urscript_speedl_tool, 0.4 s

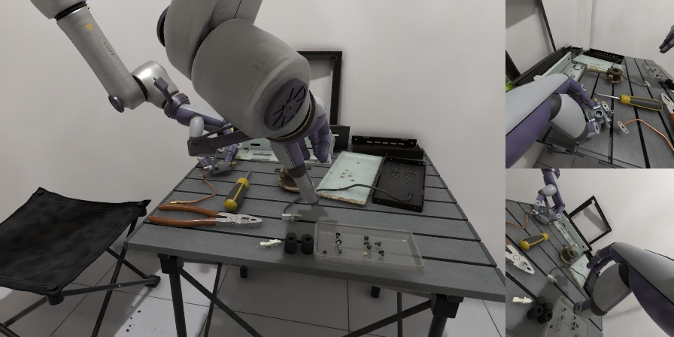R 83 207 455, 39 88 27, 11 -33 94, 75, tips 17 5 137, 27 98 138, 5 96 138, -11 30 88. L -82 297 710, 19 78 -60, -95 0 -30, 31, tips 17 -29 136, 24 -73 137, 6 -79 137, -11 -28 70. Camera 320, 0 40 91, 100 1 0

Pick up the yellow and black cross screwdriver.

speedl(in_tool([0.057, 0.042, -0.020, -0.41, 0.02, -0.81]), a=5) # right
rq_move(104) # right
set_thumb([0.000, 0.013, 0.000]) # right
set_index([-0.001, -0.014, 0.000]) # right
set_middle([0.000, -0.015, 0.000]) # right
set_ring([0.000, 0.000, 0.000]) # right
speedl(in_tool([0.000, 0.000, 0.000, 0.00, 0.00, 0.00]), a=5) # left
rq_move(218) # left
set_thumb([0.000, -0.010, -0.003]) # left
set_index([0.000, 0.005, 0.000]) # left
set_middle([0.000, 0.005, -0.003]) # left
set_ring([0.000, 0.000, 0.000]) # left
